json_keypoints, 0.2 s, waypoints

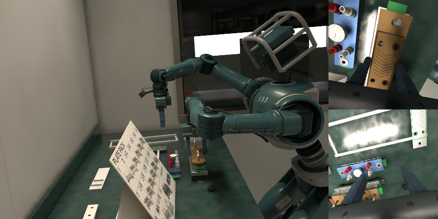R 522 -144 966, 0 0 -100, 2 -100 0, 70. L 385 -1 865, 0 0 -100, -100 0 0, 51. Base. Camera 461 1409 1365, 3 -98 -21, -100 -1 -8
{"right": {"points": [521.3, -143.8, 1085.8, 521.0, -99.0, 965.8, 522.4, -188.8, 965.9]}, "left": {"points": [384.8, -0.7, 984.7, 349.1, -0.6, 864.7, 420.2, -0.4, 864.7]}, "base": [0.0, 0.0, 0.000]}

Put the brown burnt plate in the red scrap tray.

{"left": {"points": [384.8, -0.7, 990.7, 354.1, -0.6, 870.7, 415.2, -0.4, 870.7]}, "base": [-0.2, -0.1, 0.000]}
